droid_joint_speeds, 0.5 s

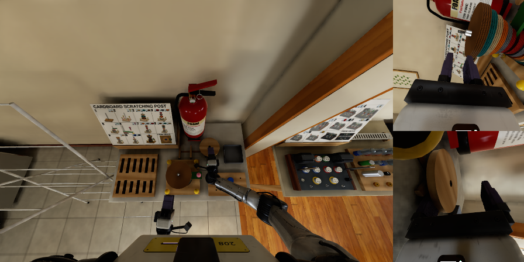R joints 9 16 -71 66 -81 -57 35, 401 -92 32, 97 5 -23, 23 1 97, 86. L joints -42 30 -50 118 -119 -57 23, 146 124 251, 100 -9 0, 0 -1 -100, 24. Torso joints 539. Base. Head 0 69. Camera 216 0 914, 36 0 -93, 0 -100 0

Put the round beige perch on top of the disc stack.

[0.00, 0.00, 0.00, 0.00, 0.00, 0.00, 0.00, 0.27, 0.00, 0.00, 0.00, 0.00, 0.00, 0.00, 0.00, 0.74, 0.000, 0.000, 0.000, 0.000, 0.00, 0.00]
